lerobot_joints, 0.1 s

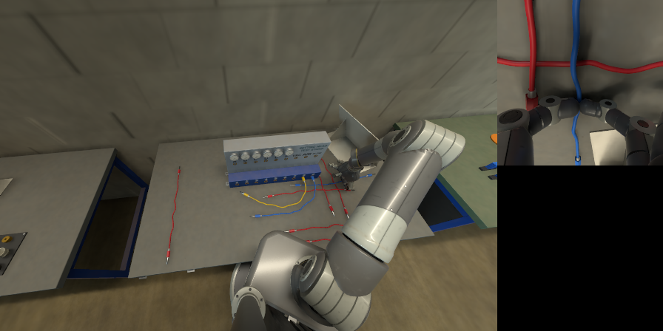R joints 15 58 6 92 -37 26 -24, 674 -149 805, 16 -15 -98, 83 55 5, 0, tips 0 -13 158, 30 122 160, 0 9 161, -30 124 157. Torso joints 840. Base. Head 24 56. Camera 4 185 1697, 51 22 -83, 40 -92 0
{"j1.pos": 15.2, "j2.pos": 58.5, "j3.pos": 5.9, "j4.pos": 91.7, "j5.pos": -37.5, "j6.pos": 25.5, "j7.pos": -24.4, "grip.pos": 0, "thumb_x.pos": 0.0, "thumb_y.pos": -12.9, "thumb_z.pos": 158.3, "index_x.pos": 30.3, "index_y.pos": 121.6, "index_z.pos": 159.9, "middle_x.pos": 0.0, "middle_y.pos": 8.7, "middle_z.pos": 161.2, "ring_x.pos": -30.3, "ring_y.pos": 124.4, "ring_z.pos": 157.1, "t1.pos": 840.2, "forward.pos": 0.0, "left.pos": 0.0, "turn_left.pos": 0.0, "pan.pos": 23.6, "tilt.pos": 56.5}

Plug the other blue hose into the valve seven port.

{"j1.pos": 15.1, "j2.pos": 58.8, "j3.pos": 5.8, "j4.pos": 91.5, "j5.pos": -37.5, "j6.pos": 25.3, "j7.pos": -24.2, "grip.pos": 0, "thumb_x.pos": 0.0, "thumb_y.pos": 9.2, "thumb_z.pos": 142.3, "index_x.pos": 30.3, "index_y.pos": 115.6, "index_z.pos": 164.9, "middle_x.pos": 0.0, "middle_y.pos": -25.3, "middle_z.pos": 132.2, "ring_x.pos": -30.3, "ring_y.pos": 117.6, "ring_z.pos": 162.9, "t1.pos": 840.0, "forward.pos": 0.0, "left.pos": 0.0, "turn_left.pos": 0.0, "pan.pos": 23.5, "tilt.pos": 56.5}
